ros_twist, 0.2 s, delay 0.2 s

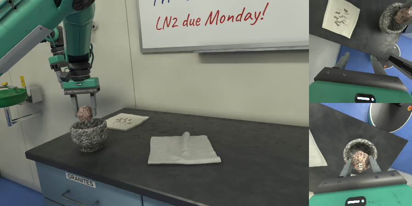R 472 -271 984, -1 0 -100, -50 87 1, 50. L 587 -75 1059, 2 -17 -98, -99 -17 1, 70. Camera -113 -935 1228, 81 52 -26, 52 -85 -8

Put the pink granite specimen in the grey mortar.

right_twist: {linear: {x: 0.005, y: -0.004, z: -0.104}, angular: {x: 0.00, y: 0.00, z: 0.00}}
right_gripper: {position: 0.040}
left_twist: {linear: {x: 0.000, y: 0.000, z: 0.000}, angular: {x: 0.00, y: 0.00, z: 0.00}}
left_gripper: {position: 0.070}
